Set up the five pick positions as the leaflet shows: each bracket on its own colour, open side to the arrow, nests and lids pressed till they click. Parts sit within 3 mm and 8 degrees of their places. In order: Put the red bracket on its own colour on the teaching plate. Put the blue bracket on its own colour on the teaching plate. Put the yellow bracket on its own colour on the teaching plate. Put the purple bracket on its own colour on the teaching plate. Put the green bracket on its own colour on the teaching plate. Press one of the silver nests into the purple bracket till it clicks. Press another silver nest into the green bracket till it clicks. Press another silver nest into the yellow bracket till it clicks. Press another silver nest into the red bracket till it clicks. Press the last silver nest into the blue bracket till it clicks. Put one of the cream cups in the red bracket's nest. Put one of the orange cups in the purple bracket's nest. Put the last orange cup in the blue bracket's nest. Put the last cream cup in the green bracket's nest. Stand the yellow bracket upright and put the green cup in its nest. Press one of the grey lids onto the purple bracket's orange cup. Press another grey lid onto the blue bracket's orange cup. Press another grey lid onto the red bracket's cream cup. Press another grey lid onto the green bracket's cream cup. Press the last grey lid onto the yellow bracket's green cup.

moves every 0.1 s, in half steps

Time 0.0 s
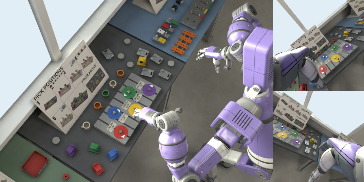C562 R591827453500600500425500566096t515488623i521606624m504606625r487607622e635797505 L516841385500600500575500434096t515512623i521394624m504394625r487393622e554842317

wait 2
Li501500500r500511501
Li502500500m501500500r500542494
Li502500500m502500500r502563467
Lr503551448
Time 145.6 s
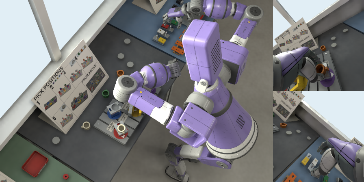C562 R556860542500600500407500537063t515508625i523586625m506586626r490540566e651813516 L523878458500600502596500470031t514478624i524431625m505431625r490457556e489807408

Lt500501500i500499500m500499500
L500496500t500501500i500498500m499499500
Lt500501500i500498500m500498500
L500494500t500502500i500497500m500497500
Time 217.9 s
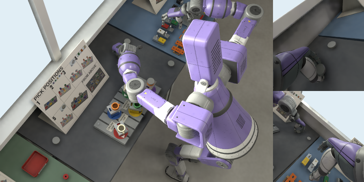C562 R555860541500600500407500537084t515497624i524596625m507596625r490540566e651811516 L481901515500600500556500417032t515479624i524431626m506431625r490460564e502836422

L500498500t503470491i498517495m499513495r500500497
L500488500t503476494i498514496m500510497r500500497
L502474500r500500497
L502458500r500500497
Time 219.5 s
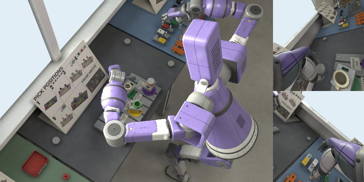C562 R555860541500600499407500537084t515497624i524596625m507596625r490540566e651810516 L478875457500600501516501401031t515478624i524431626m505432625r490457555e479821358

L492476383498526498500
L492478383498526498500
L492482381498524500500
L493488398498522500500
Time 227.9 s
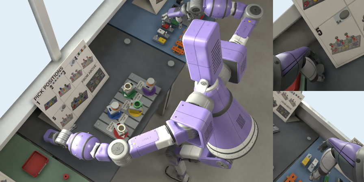C562 R555860541500600500407500537084t515497624i524596625m507596625r490540566e651811516 L397901382500600500590500456036t515480625i523429626m506428625r490460566e484831344

Lt500501500i500506500m500500499
Lt500493499i500503499m500503499
Lt501479495i499508498m499509497r500500497
Lt503466489i498513496m499514495
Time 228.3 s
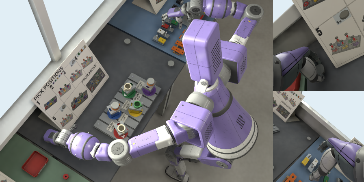C562 R555860541500600500407500537084t515497624i524596625m507596625r490540566e651811516 L397901382500600500590500456034t515479624i524431625m506430625r490460566e484831344

Lt504466488i498516495m499516494r500500497
L500498500t504466489i498517495m500518494r500500497
L500488500t503467489i498518495r500500497
L502476500r500500497e499480490
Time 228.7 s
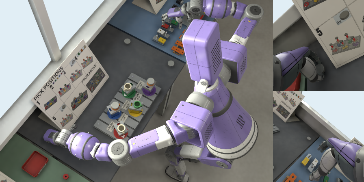C562 R555860541500600500407500537084t515497624i524596625m507596625r490540566e651811516 L397901382500600500590500456031t515478624i524431625m506430625r490460561e484831344

L506460496500502500500t503466488r500500497
L516448491500506500500
L543446474500518500500i497516495m499517493r500499497
L572450460500530500500
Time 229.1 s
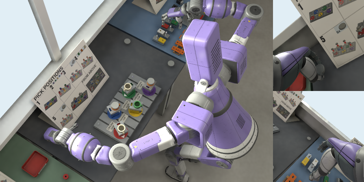C562 R555860541500600499407500537084t515497624i524596625m507596625r490540566e651811516 L402891380499600499587500450031t515478624i524432625m506430625r490460558e487825335

L592460459502538498500
L602470471500542498500i498517495r500499499
L605472491500544498500
L606472506500546498500
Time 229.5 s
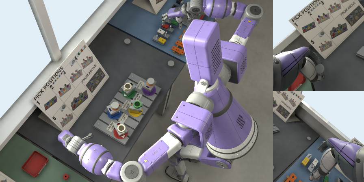C562 R555860541500600499407500537084t515497624i524596625m507596625r490540566e651811516 L423883374499600499569500427031t515478624i524432625m506430625r490458556e499820316

L603472517500544498500r500499499
L605472525500544496500
L605470529502544496500
L608472534502544498500
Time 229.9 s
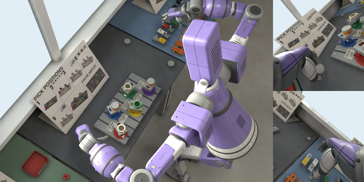C562 R555860541500600499407500537084t515497624i524596625m507596625r490540566e651811516 L445877378499600500542500409031t515478624i524432625m506430625r490457555e508816308

L608474534500544498500
L610476536500544498500
L608478536500542498500
L604480533500542498500
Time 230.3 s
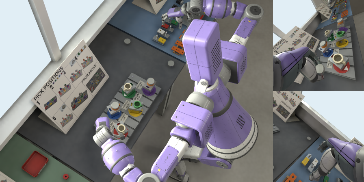C562 R555860541500600500407500537084t515497624i524596625m507596625r490540566e651811516 L468872385499600500513500401031t515478624i524432625m506430625r490457555e513813304

L591486529500538496500
L569494522500530496500
L541506514500518498500
L520512507500508500500
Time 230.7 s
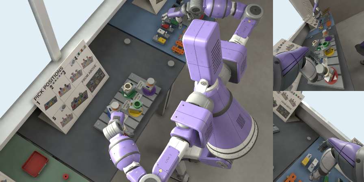C562 R555860541500600500407500537084t515497624i524596625m507596625r490540566e651811516 L483870390500600500491500400031t515478624i524432625m506430625r490457555e514813303

L506512502
L500508502500502498500
hold
L500502500
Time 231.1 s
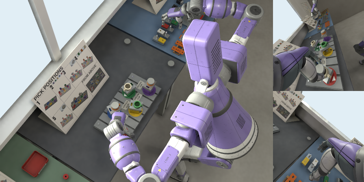C562 R555860541500600500407500537084t515497624i524596625m507596625r490540566e651811516 L484872391500600500489500401031t515478624i524432625m506430625r490457555e514813304

hold
hold
hold
L502502498502500502500
L506506494504500504500
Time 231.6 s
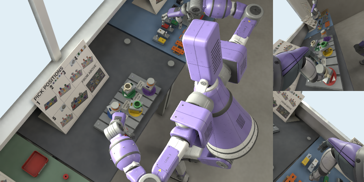C562 R555860541500600500407500537084t515497624i524596625m507596625r490540566e651811516 L484873390499600501489500401031t515478624i524432625m506430625r490457555e514813303

L504508494
L502508498
L500508500
L500510500
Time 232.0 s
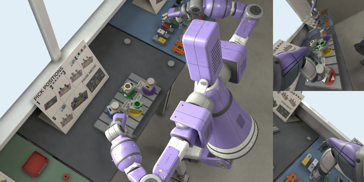C562 R555860541500600500407500537084t515497624i524596625m507596625r490540566e651811516 L484874390498600501489501401031t515478624i524432625m506430625r490457555e515813303

L500510500t502467488m500518493
L500510500
L500510500
L502510500
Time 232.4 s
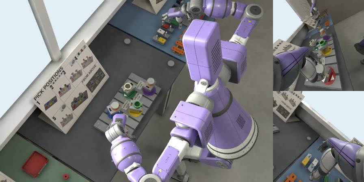C562 R556860541500600500407500537084t515497624i524596625m507596625r490540566e651811516 L484876390498600502489501401031t515478624i524432625m506431625r490457555e515813303

L502510500500500500500
hold
hold
R499506490500492500500t500504500i499495500m499497500 L500504500t502474492i498512496m500513495
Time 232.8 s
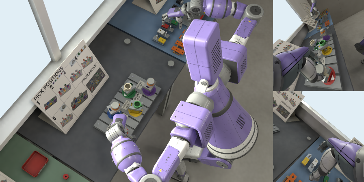C562 R556860541500600500407500537084t515497624i524596625m507596625r490540566e651811516 L484876390498600502489501401031t515478624i524432625m506431625r490457555e515813303

R499512478500484500500t500509500i500490500m499492500 L500500498t500491498i499504499m500505498
R502522464500474500500t500513500i500486500m500488500 Lt500501500i500499500m500499500
R504532452500466500500t500512500i500493500m500488500 Lt500501500i500499500m500499500
R503540436500454500500t500505500i500494500m500495500 L502500500t500502500i500499500m500499500
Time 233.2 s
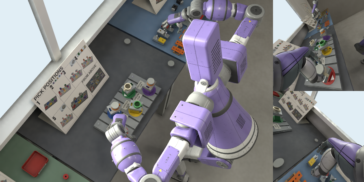C562 R556866532500600500401500515058t515511624i524583625m506583625r490540566e652810515 L484876390498600502489501401036t515480624i524430625m506429625r490457555e515813303

R504546422500446500500t500504500m500495500 L502498500t500502500i500498500m500498500
R504548420500444500500t500506499i500495500r500500499 L500496500t500505500i500494500m500495500r500501502
R504552420500442500500t499501500i500499500m500498500r500500501 L498492498500498500500t500508500i500490500m500489500r500501505
R502554422500442500500t500506500i499496500m500496499r500500499 L494484498500496500500t500506500m500492500r500501505
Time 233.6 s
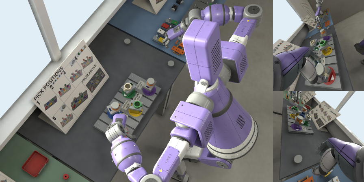C562 R557876515500600501404500473051t515514624i524579625m506580625r490540566e651811516 L484875390498600501490501401049t515486624i524422625m506421625r490458559e515813302

R504554426498446500500t500499501i500501501m500499500r500500501 L486478495500490500500m500496500r500501505
R503550438498454500500t500499500i500501500 L471476486500476500500r500501505
R502540456500466500500m500502500 L455474480500462500500t501500500r500501505
R501532474500480500500m500501500 L435472473500446498500
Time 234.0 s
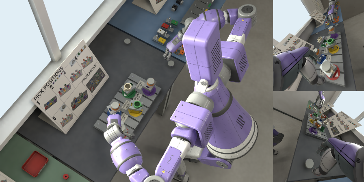C562 R557886503500600500416500445051t515514624i524580625m506580625r490540567e646815519 L477869386498600501511501401053t515488624i524420625m506419625r490460565e518811301

R499524488500492500500 L424474468500436498500t500499500
R498516498 L420474466500432498500r500500501
R500508500 L422476468500432500500
L429478470500440500500
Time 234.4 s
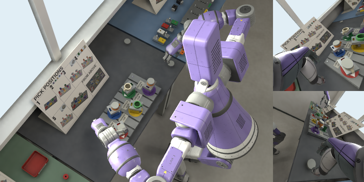C562 R557889503500600500417500444051t515514624i524580625m506580625r490540567e645816520 L460864379500600501557501418053t515487624i524420625m506419625r490460566e519810300

L447482475500456500500
L463486482500468500500
L479490489498478500500
L488494495498488502500
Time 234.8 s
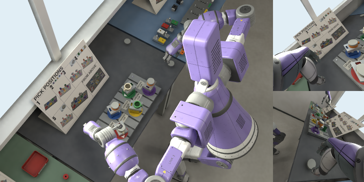C562 R557889503500600500417500444051t515514624i524580625m506580625r490540567e645816520 L453861376500600500574500433053t515487624i524420625m506419625r490460566e518810301

L494496498
L498498500500498500500
hold
hold
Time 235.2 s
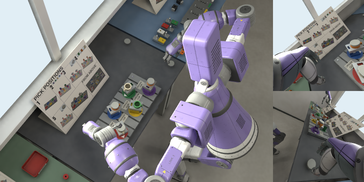C562 R557889503500600500417500444051t515514624i524580625m506580625r490540567e645816520 L452860376500600500575500434053t515487624i524420625m506419625r490460566e517810301

R498514500
R498528500
R500538500
R500544502
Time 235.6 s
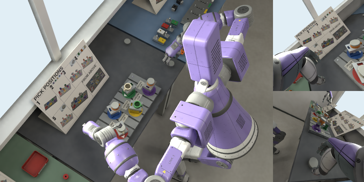C562 R557895503500600500417500444051t515514624i524580625m506580625r490540567e643817520 L452860376500600500575500434053t515487624i524420625m506419625r490460566e517810301

R500540502
R500530500
R500518498
R500510498
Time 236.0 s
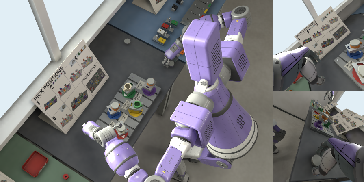C562 R557901503500600500417500444051t515514624i524580625m506580625r490540567e641820521 L452860376500600500575500434053t515487624i524420625m506419625r490460566e517810301

hold
R498502500
hold
R500500500
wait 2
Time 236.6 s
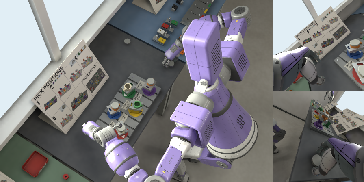C562 R557901503500600500417500444051t515514624i524580625m506580625r490540567e641820521 L452860376500600500575500434053t515487624i524420625m506419625r490460566e517810301

R500502500t500505500i500495500m500495500
hold
Rt500505500i500495500m500495500
Rt500504500i500496500m500495500
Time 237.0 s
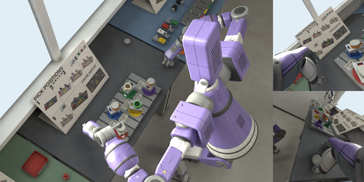C562 R557902503500600500417500444041t515519624i524575625m506575625r490540567e641820521 L452860376500600500575500434053t515487624i524420625m506419625r490460566e517810301

Rt500504500i500496500m500495500
Ri500496500m500495500
Rt500504500i500496500m500495500
Rt500499500i500501500m500499500
Rt501513497i499496499m500495498r500500498
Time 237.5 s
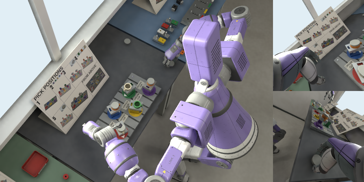C562 R557902502500600500417500444036t515520625i524571625m506570626r490540567e641820521 L452860376500600500575500434053t515487624i524420625m506419625r490460566e517810301

Rt502525493i499489498m500490496r500500497
Rt503534489i498484496m499485494
Rm499484494r500500497
R500498500t503532489i498482495m499483493r500500497
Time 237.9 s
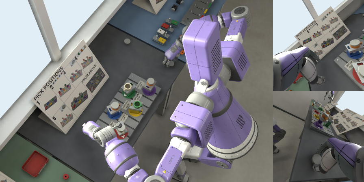C562 R557902503500600500417500444032t515524624i524571625m505570625r490540563e641820521 L452860376500600500575500434053t515487624i524420625m506419625r490460566e517810301

R500488500
R500474498m500483494r500500497
R498456496
R492442494500502500500r500501497
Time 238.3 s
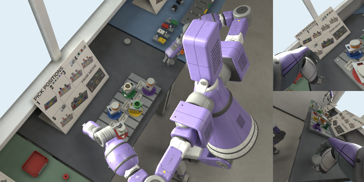C562 R557895502500600500417500444031t515523624i524570625m506569625r490540559e643818521 L452860376500600500575500434053t515487624i524420625m506419625r490460566e517810301

R461436482500510500500
R424440468498520500500
R400452459498526500500r500501498e422528530
R390462452500528500500e400532531
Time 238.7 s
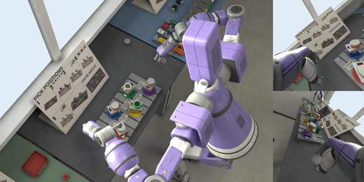C562 R543884496500600500411500455031t515523624i524570625m506569625r490541557e634821524 L452861376500600500575500434053t515487624i524420625m506419625r490460566e517810301

R391470448500530500500e385536524
R389476438500532500500r500501499e373538517
R395478430500532500500e366534505
R402474425500532502500e362530491
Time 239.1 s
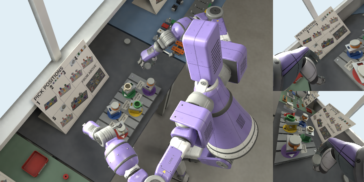C562 R517878482501600500402501479031t515523624i524570625m506569625r490543556e608828528 L452860376500600500575500434053t515487624i524420625m506419625r490460566e517810301

R408472417500534502500e359526479
R416472412500534500500e358518465
R423472406500534500500e356512448
R427474402500536502500e359506435
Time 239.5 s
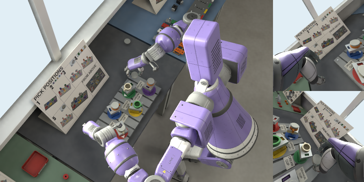C562 R499871462501600500400501504031t515523624i524570625m506569625r490543556e577832521 L452861376500600500575500434053t515487624i524420625m506419625r490460566e517810301

R442482415500530502500
R459492434500522500500
R476506459500514500500
R489516479 L500500500
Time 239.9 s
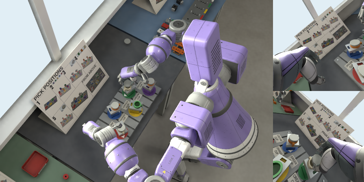C562 R491871450500600500402500518031t515523624i524570625m506569625r490543556e558833509 L452860376500600500575500434053t515487624i524420625m506419625r490460566e517810301

R498516494500502500500
R500510500
hold
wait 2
R502502500
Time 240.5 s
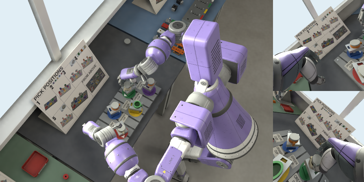C562 R491872450500600500402500519031t515523624i524570625m506569625r490543556e558835508 L452861376500600500575500434053t515487624i524420625m506419625r490460566e517810301

R506504502
R508508504500500502500
R504510502
R500510500
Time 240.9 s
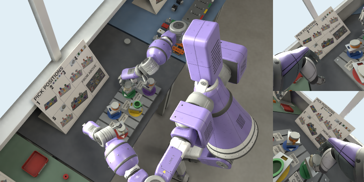C562 R492874451499600500402499519031t515523624i524570625m506569625r490543556e559836509 L452861376500600500575500434053t515487624i524420625m506419625r490460566e517810301

R500510500
R500510500
R500510500
R500510500
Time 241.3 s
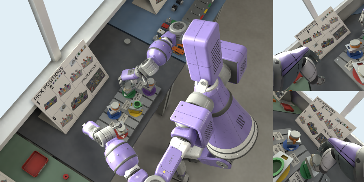C562 R492876451499600500402499519031t515523624i524570625m506569625r490543556e559837509 L452861376500600500575500434053t515487624i524420625m506419625r490460566e517810301

R500510500
R502512500
hold
hold
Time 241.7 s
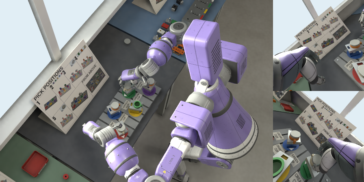C562 R492876450498600500402499519031t515523624i524570625m506569625r490543556e560837509 L452860376500600500575500434053t515487624i524420625m506419625r490460566e517810301

R502506502t502522494i498488497m500489496
R502502502t500505499i499497499m500497499
Rt500499500i500501500m500501500
R502500500t500499500i500501500m500501500
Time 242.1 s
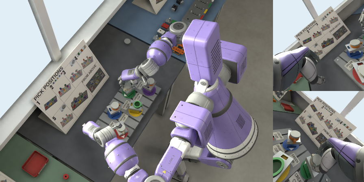C562 R492876451499600500402499519035t515522624i525572625m506571625r490543556e560837509 L452861376500600500575500434053t515487624i524420625m506419625r490460566e517810301

Rt500498500i500502500m500502500
R500500502t500498500i500502500m500502500
R500498502t500493500i500506500m500506500r500499502
R500494502t500491500i499510500m500509500r500499505
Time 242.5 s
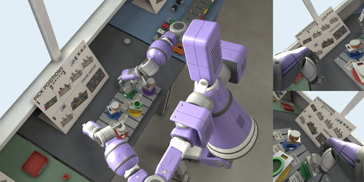C562 R492876451499600500402499519044t515517624i525576625m506576625r490542557e560837509 L452861376500600500575500434053t515487624i524420625m506419625r490460566e517810301

R502486506t500493500i499507500r500499506
R501484518500502500500t500497500i499503500m501504500r500499506
R500488542500504500500r500499505e521484521
R499498566500506500500i500499500r500499504e536488530
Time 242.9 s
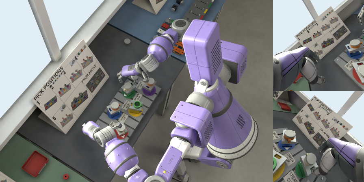C562 R492873457499600500402499521054t515512624i524581625m506581625r490541564e562835511 L452860376500600500575500434053t515487624i524420625m506419625r490460566e517810301

R497506592500508500500e554492539
R498514610500508500500e564494541
R498514618500510500500e566494537
R498514618500510500500e560494531
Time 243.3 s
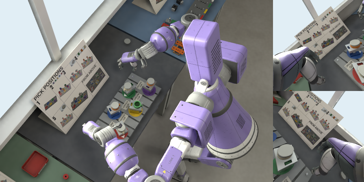C562 R492876480499600500404499527054t515512624i524581625m507581625r490540566e574833519 L452860376500600500575500434053t515487624i524420625m506419625r490460566e517810301

R498514618500510500500e555494525
R500518614500510500500e551496521
R502518612500510500500e543494516
R502518616502510500500
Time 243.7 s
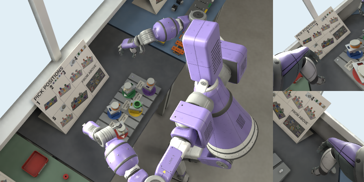C562 R492879505500600500406500534054t515512624i524581625m507581625r490540566e585832524 L452861376500600500575500434053t515487624i524420625m506419625r490460566e517810301

R500516614502510500500
R498516612500510500500
R496518614500510500500
R496522616502510500500
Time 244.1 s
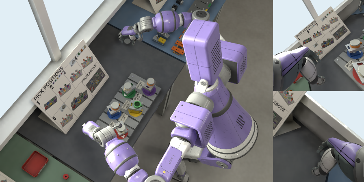C562 R492883530500600500409500541054t515512624i524581625m507581625r490540566e589832525 L452860376500600500575500434053t515487624i524420625m506419625r490460566e517810301

R497524594502508500500
R498526570e492500498
R498526540500504502500
R497520516
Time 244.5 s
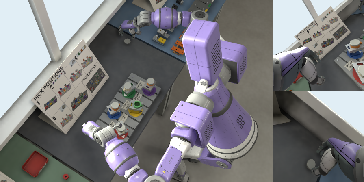C562 R491889543500600500410500544054t515512624i524581625m507581625r490540566e588833524 L452860376500600500575500434053t515487624i524420625m506419625r490460566e517810301

R500516502
R500508500502500500500
hold
hold
hold
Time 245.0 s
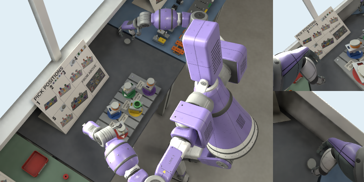C562 R491890543500600500410500544054t515512624i524581625m507581625r490540566e587834524 L452861376500600500575500434053t515487624i524420625m506419625r490460566e517810301

R498510498
R498522498
R500536498
R500542498
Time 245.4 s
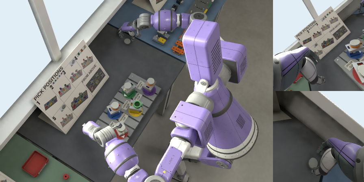C562 R491894543500600500410500544054t515512624i524581625m507581625r490540566e587836523 L452861376500600500575500434053t515487624i524420625m506419625r490460566e517810301

R500538500
R500526500
R502518500
R500510500
